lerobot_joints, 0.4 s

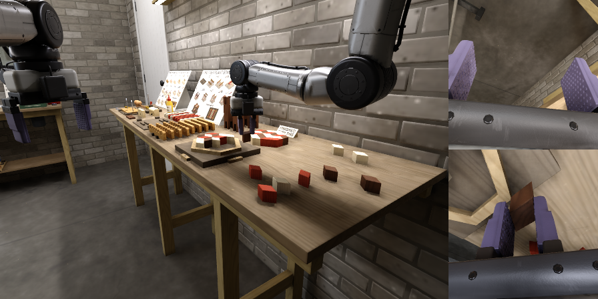R joints 0 6 16 97 5 -99 37, 381 -370 86, 0 0 -100, -79 -61 0, 25. L joints 39 19 -54 85 41 -96 48, 516 106 177, 0 0 -100, 0 -100 0, 94. Torso joints 775. Base. Camera 0 294 274, 55 -78 -31, -82 -57 -3
{"right_j1.pos": -0.3, "right_j2.pos": 5.6, "right_j3.pos": 16.2, "right_j4.pos": 97.5, "right_j5.pos": 5.4, "right_j6.pos": -98.7, "right_j7.pos": 36.9, "right_grip.pos": 26, "left_j1.pos": 38.9, "left_j2.pos": 19.1, "left_j3.pos": -54.2, "left_j4.pos": 85.1, "left_j5.pos": 41.5, "left_j6.pos": -95.6, "left_j7.pos": 47.7, "left_grip.pos": 100, "t1.pos": 775.1, "forward.pos": 0.0, "left.pos": 0.0, "turn_left.pos": 0.0}

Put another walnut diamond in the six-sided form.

{"right_j1.pos": 11.9, "right_j2.pos": 6.2, "right_j3.pos": 13.6, "right_j4.pos": 83.9, "right_j5.pos": 3.1, "right_j6.pos": -97.0, "right_j7.pos": 38.6, "right_grip.pos": 0, "left_j1.pos": 38.9, "left_j2.pos": 19.2, "left_j3.pos": -54.2, "left_j4.pos": 85.2, "left_j5.pos": 41.5, "left_j6.pos": -95.6, "left_j7.pos": 47.8, "left_grip.pos": 100, "t1.pos": 775.1, "forward.pos": 0.2, "left.pos": -0.1, "turn_left.pos": 0.0}
